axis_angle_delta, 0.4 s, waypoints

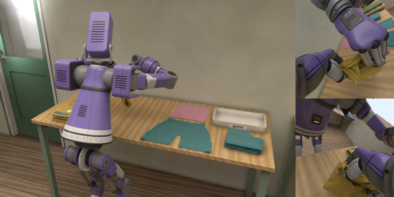R 354 -2 247, 0 0 -100, -57 82 0, 4, tips 17 40 122, 20 59 125, 3 58 125, -13 54 122. L 443 57 247, 0 0 -100, -57 82 0, 6, tips 15 -39 123, 21 -61 125, 4 -60 125, -13 -55 122. Base. Camera -1122 -771 879, 85 34 -39, 37 -93 -1

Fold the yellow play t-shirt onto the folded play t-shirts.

right position: 0.0 0.0 0.0; rotation: -0.85 0.40 -0.35 0.1; gripper: 0.0; thumb: 0.0 1.6 -0.6; index: 0.0 -1.2 -0.4; middle: 0.0 -0.5 -0.2; ring: 0.0 0.0 0.0
left position: 0.0 0.0 0.0; gripper: 0.0; thumb: 0.3 -1.7 -0.7; index: -0.1 1.3 -0.4; middle: 0.0 0.6 -0.2; ring: 0.0 0.0 0.0
base: -0.1 0.2 1.5
